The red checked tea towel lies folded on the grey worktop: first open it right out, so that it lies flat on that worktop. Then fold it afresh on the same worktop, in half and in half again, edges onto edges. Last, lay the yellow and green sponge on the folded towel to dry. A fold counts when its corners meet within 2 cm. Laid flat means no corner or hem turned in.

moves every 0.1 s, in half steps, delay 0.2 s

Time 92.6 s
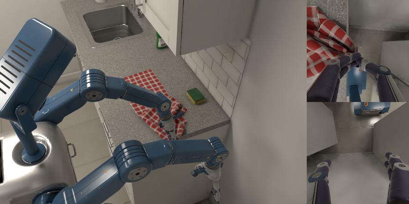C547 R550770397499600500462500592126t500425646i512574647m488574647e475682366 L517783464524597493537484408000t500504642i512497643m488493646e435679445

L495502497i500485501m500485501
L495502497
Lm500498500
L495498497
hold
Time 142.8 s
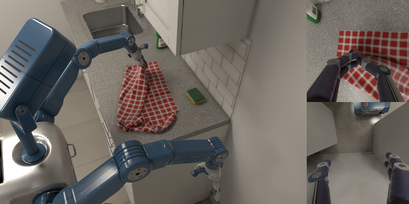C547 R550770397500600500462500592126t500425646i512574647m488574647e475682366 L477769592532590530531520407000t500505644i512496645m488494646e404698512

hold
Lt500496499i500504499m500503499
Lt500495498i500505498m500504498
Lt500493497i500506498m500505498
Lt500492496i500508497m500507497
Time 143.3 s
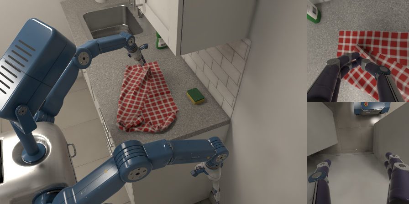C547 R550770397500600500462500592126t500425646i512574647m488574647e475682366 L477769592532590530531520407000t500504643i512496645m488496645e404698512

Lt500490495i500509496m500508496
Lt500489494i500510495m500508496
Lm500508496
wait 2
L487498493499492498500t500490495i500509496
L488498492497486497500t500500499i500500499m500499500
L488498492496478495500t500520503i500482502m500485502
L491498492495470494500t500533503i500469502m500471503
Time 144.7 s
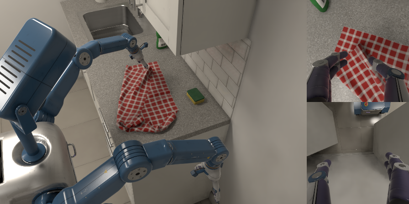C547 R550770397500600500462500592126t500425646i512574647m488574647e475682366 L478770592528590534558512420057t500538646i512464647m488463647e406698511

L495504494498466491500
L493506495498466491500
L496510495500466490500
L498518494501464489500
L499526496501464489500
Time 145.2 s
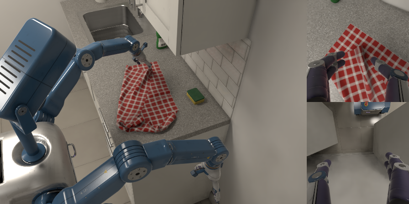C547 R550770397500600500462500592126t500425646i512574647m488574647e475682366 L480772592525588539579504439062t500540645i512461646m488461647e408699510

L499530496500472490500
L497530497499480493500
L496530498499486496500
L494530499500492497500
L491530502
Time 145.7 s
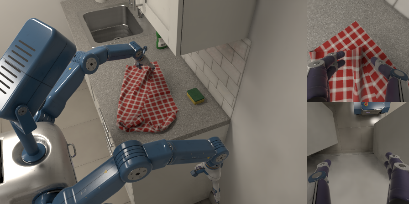C547 R550770397500600500462500592126t500425646i512574647m488574647e475682366 L483780593523587544591498458062t500540645i512461646m488461647e413704509

L490528503502496499500
L488524502500496500500
L487518497
L485508491
hold
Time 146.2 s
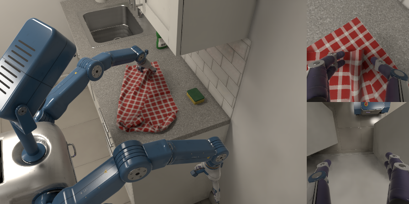C547 R550770397500600500462500592126t500425646i512574647m488574647e475682366 L485788596522587543592497460062t500540645i512461646m488461647e417714509

hold
hold
L480496488
Lt500495500i500505500m500505500
hold
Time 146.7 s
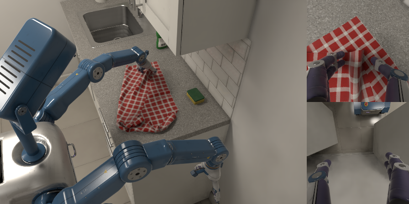C547 R550770397500600500462500592126t500425646i512574647m488574647e475682366 L485789596522587544591497460062t500540645i512461646m488461647e417714509

Lt500495500i500505500m500505500
Lt500495500i500505500m500505500
Lt500495500i500505500m500505500
Lt500495500i500505500m500505500
Lt500495500i500505500m500505500
Lt500495500i500505500m500505500
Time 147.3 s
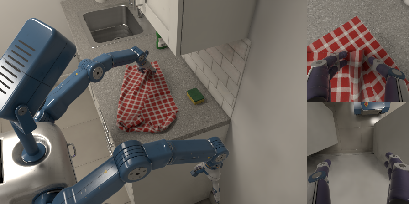C547 R550770397500600500462500592126t500425646i512574647m488574647e475682366 L485789596522587544591497460047t500532646i512469647m488469647e417714509

Lt500495500i500505500m500505500
Lt500495500i500505500m500505500
Lt500495500i500505500m500505500
Lt500495500i500505500m500505500
Lt500495500i500505500m500505500
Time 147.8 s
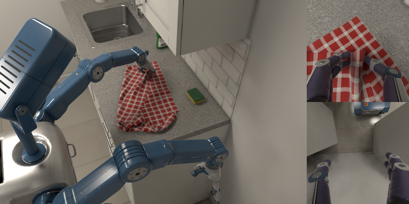C547 R550770397500600500462500592126t500425646i512574647m488574647e475682366 L485789596522587544592497460032t500525646i512475647m488475647e417714509

Lt500495500i500505500m500505500
Lt500495500i500505500m500505500
Lt500495500i500505500m500505500
Lt500495500i500505500m500505500
Lt500495500i500505500m500505500
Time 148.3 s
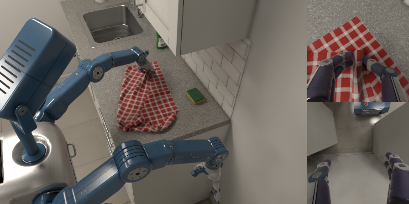C547 R550770397500600500462500592126t500425646i512574647m488574647e475682366 L485789596522587544592497460018t500518645i512482647m488482647e417714509

Lt500495500i500505500m500505500
Lt500495500i500505500m500505500
Lt500495500i500505500m500506500
Lt500495500i500505500m500506500
Lt500495500i500505500m500506500
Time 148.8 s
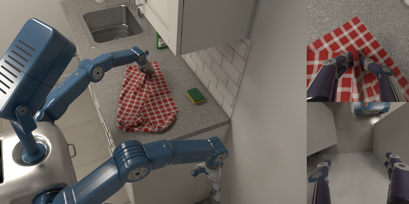C547 R550770397500600500462500592126t500425646i512574647m488574647e475682366 L485789596522587544592497460004t500510646i512489647m488489647e417714509

Lt500494500i500506500m500506500
Lt500497499i500507499m500507499
Lt500498499i500508499m500508499
Lt500492497i500506497m500507497
Lt500485494i500510495m500511495
Lt500478490i500514493m500515492
Lt500478489i500516492m500516491
hold
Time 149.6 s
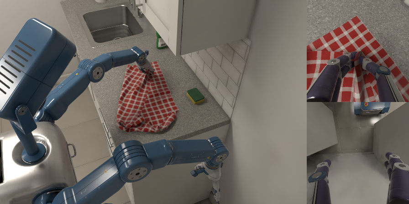C547 R550770397500600500462500592126t500425646i512574647m488574647e475682366 L485789596522587544592497460000t500508647i512493648m488493648e417714509

Lm500516492
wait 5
L477482488500498500500
L472466487497498500500
L463448489496496498500
L456438490494492499500
L448436490493490501500
L446440490491490502500
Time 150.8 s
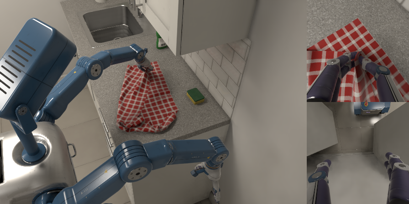C547 R550770397499600500462500592126t500425646i512574647m488574647e475682366 L482782595523588542592495461000t500508647i512493648m488493648e413707510

L442444492490490500500
L438444493488488502500
L432448496487484503500
L429454495488484504500
L427464495488484504500
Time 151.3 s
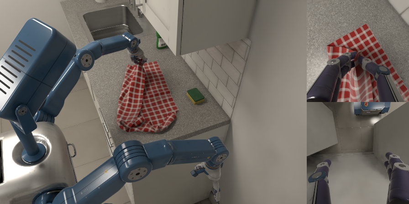C547 R550770397499600500462500592126t500425646i512574647m488574647e475682366 L472768595519591535595492469000t500508647i512493648m488493648e405698511

L424470492487484506500
L420474493485482507500
L417476493483482508500
L416482491483482508500
L419490488485482507500
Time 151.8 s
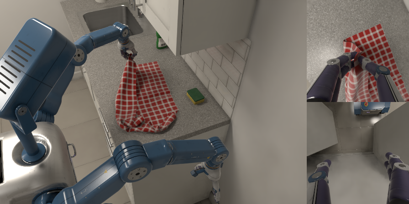C547 R550770397499600500462500592126t500425646i512574647m488574647e475682366 L456759596512596526598493483000t500508647i512493648m488493648e397696514

L417500487485482504500
L417508487485482504500
L417518487485482504500
L420524490487482506500
L422530489487484506500
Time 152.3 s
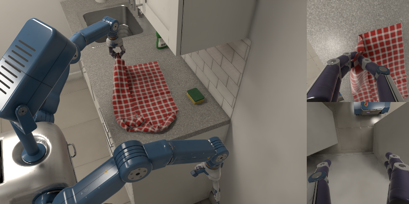C547 R550770397499600500462500592126t500425646i512574647m488574647e475682366 L438759596505599514600495498000t500508647i512493648m488493648e389697517

L426534488488486504500
L430536487491486502500
L436538487494486502500
L439540488494486502500
L442546488494488502500
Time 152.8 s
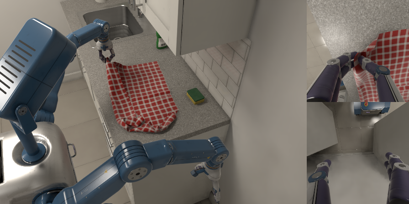C547 R550770397499600500462500592126t500425646i512574647m488574647e475682366 L423768596502600505599498511000t500508647i512493648m488493648e380701520

L447550489494488502500
L449554487494490502500
L457544488498492501500
L467532488500494500500
L477514488500496500500
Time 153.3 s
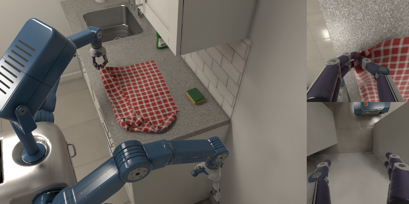C547 R550770397499600500462500592126t500425646i512574647m488574647e475682366 L411782596500600499598500520000t500508647i512493648m488493648e374707523

hold
hold
hold
hold
hold
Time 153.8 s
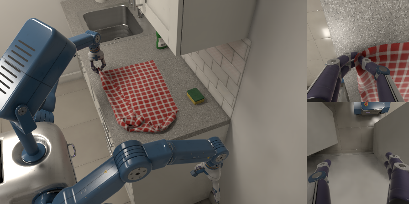C547 R550770397499600500462500592126t500425646i512574647m488574647e475682366 L409785596500600499598500522000t500508647i512493648m488493648e373708523

L490494485
hold
hold
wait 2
L486500486498498504500
L482506484498496507500
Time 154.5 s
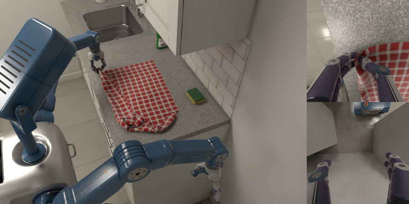C547 R550770397500600500462500592126t500425646i512574647m488574647e475682366 L410785595500600499598500522000t500508647i512493648m488493648e372707523

L478510482496492511500
L476512480496492514500
L481506482498494510500
hold
hold
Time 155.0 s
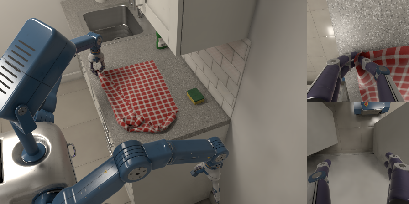C547 R550770397500600500462500592126t500425646i512574647m488574647e475682366 L407789594492600496596509526000t500508647i512493648m488494648e376709523

hold
hold
hold
L488496489
hold
hold
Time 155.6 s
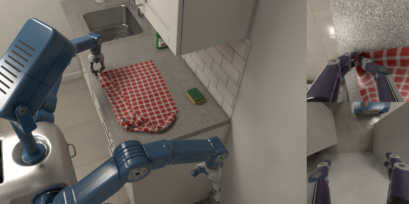C547 R550770397499600500462500592126t500425646i512574647m488574647e475682366 L407789594492600496596509526000t500508647i512493648m488494648e376709523

L488494489
hold
Lt500480490i500515493
Lt500492494i500504496m500505496
Lt500514499i500484499m500484499
Lt500529499i500476499m500476499
Lt500530500i500475500m500468499
Lt500522500i500478500m500478500
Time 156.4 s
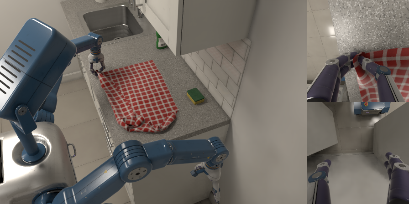C547 R550770397500600500462500592126t500425646i512574647m488574647e475682366 L407789594492600496596509526007t500512645i512488646m488489647e376709523

Li500488500
Lt500503500
hold
hold
hold
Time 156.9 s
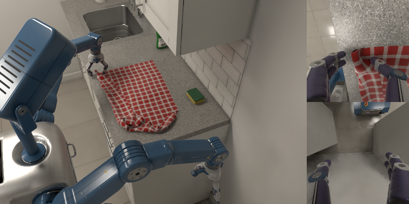C547 R550770397500600500462500592126t500425646i512574647m488574647e475682366 L407789594492600496596509526060t500539646i512463647m488462647e376709523

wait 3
L486494489498498504500
L480494488496498508500
L476494486496496511500
L472494481494496515500
L467492478494494518500
L461492475494494518500
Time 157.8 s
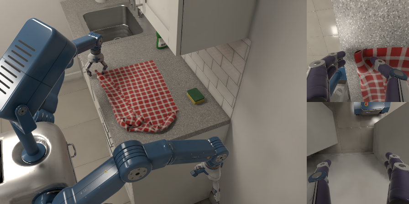C547 R550770397500600500462500592126t500425646i512574647m488574647e475682366 L404789594486599493595515527060t500539646i512463647m488462647e380712523

L457490473494494518500
L453488471495496519500
L453488471495496519500
L452488469494496518500
L451488471494496518500
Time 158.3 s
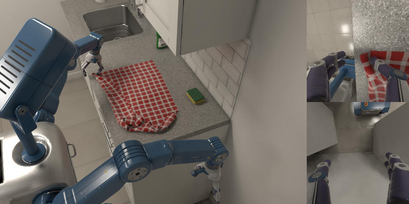C547 R550770397500600500462500592126t500425646i512574647m488574647e475682366 L396788591471595487590532529060t500539646i512463647m488462647e381712523

L452490472495496517500
L452492472495496517500
L451492471494496518500
L452492472494496518500
L453492474495498517500
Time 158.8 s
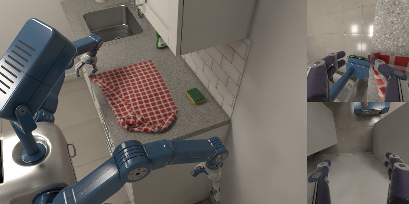C547 R550770397499600500462500592126t500425646i512574647m488574647e475682366 L387787587458589482584546530060t500539646i512463647m488462647e378712524

L460492476497498513500
L465492479498498510500
hold
hold
hold
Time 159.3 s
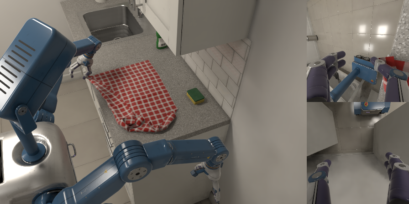C547 R550770397500600500462500592126t500425646i512574647m488574647e475682366 L379786584449583478578556529060t500539646i512463647m488462647e375712524

hold
hold
L490480488
L494466489502500499500
L501460494502500496500
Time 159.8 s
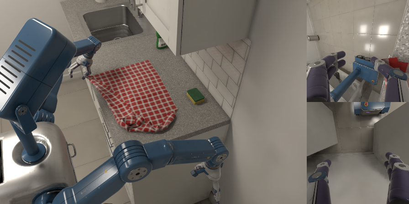C547 R550770397500600500462500592126t500425646i512574647m488574647e475682366 L379786584449583478578556529060t500539646i512463647m488462647e375712524

L506464501504498492500
L511476504506498488500
L516488507506500485500
L520494509508500481500
L523494510509500480500
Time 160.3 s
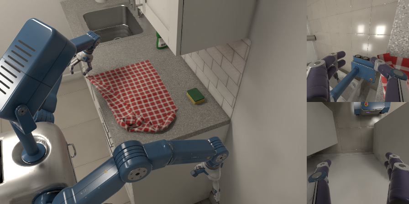C547 R550770397500600500462500592126t500425646i512574647m488574647e475682366 L382780586455587480581549531060t500539646i512463647m488462647e376710523

L528494513513498474500
L528498513513498472500
L524500511510500474500
L515498506508500481500
L506498498506500488500
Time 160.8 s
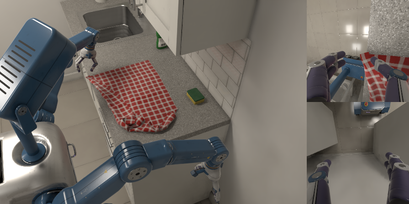C547 R550770397500600500462500592126t500425646i512574647m488574647e475682366 L392780593474596488590529534060t500539646i512463647m488462647e378711523

hold
hold
hold
hold
hold
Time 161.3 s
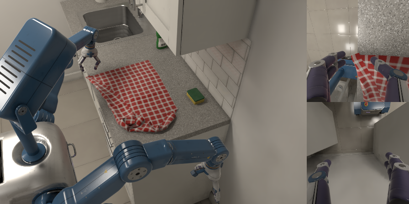C547 R550770397500600500462500592126t500425646i512574647m488574647e475682366 L395781596481598491592521534060t500539646i512463647m488462647e378712523

L491496482
hold
hold
hold
hold
L500492472t500512500i500488500m500488500
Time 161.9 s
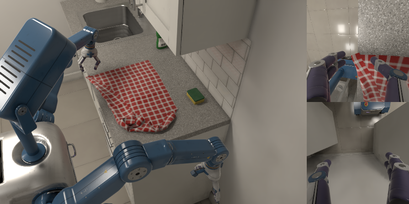C547 R550770397500600500462500592126t500425646i512574647m488574647e475682366 L395781595481598491592521534060t500539646i512463647m488462647e377711523

L513486456500502500500t500520500i500479500m500480500
L529478438500506500500
L538474426500510500500
L543476419497510500500
L543478419496510498500
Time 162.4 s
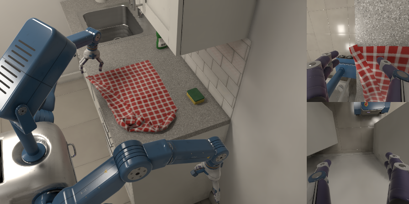C547 R550770397499600500462500592126t500425646i512574647m488574647e475682366 L402778587481598492593521530098t500558646i512443647m488444647e369703522

L542480422496510498500
L544480424496510498500
L544482424494510499500
L544486424494510499500
L545490425494510499500
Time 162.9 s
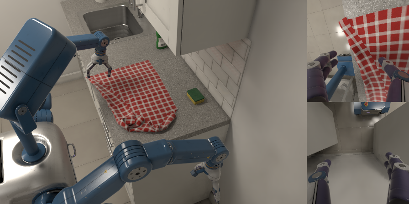C547 R550770397500600500462500592126t500425646i512574647m488574647e475682366 L417774569481598493596520520100t500559646i512442647m488442647e365696519

L545494425496510498500
L548498425496512498500
L549498427496512498500
L552498427496512495500
L553498429495512494500
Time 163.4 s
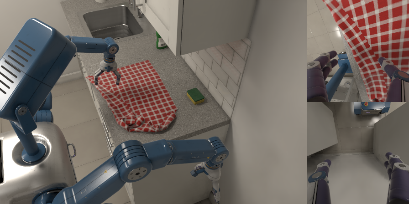C547 R550770397500600500462500592126t500425646i512574647m488574647e475682366 L431773551480598493598520509100t500559646i512442647m488442647e373687514

L552500430497512493500
L553500429497514493500
L554498430497514490500
L556498429496514488500
L557500431497514487500
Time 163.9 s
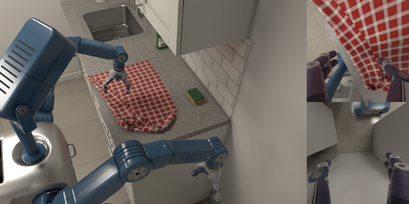C547 R550770397500600500462500592126t500425646i512574647m488574647e475682366 L447773533485599493599515497100t500559646i512442647m488442647e386677505

L556500432498514488500
L556500432497516487500
L555498435499516486500
L548498445498514488500
L536498458498510491500
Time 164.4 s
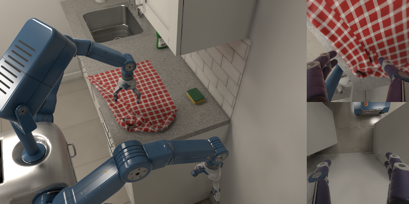C547 R550770397500600500462500592126t500425646i512574647m488574647e475682366 L462773516493600494598505483100t500559646i512442647m488442647e398670493

L516500479
hold
hold
hold
hold
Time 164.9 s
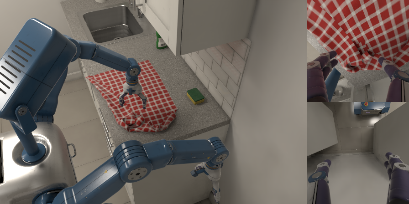C547 R550770397500600500462500592126t500425646i512574647m488574647e475682366 L467773511497600493598502478100t500559646i512442647m488442647e402668488

L496498498
L497498497502502499500t500494500i500510500m500510500
L500500497502510499500
L505502496502518499500i500505500m500504500
L511504494502526496500i500504500m500503500
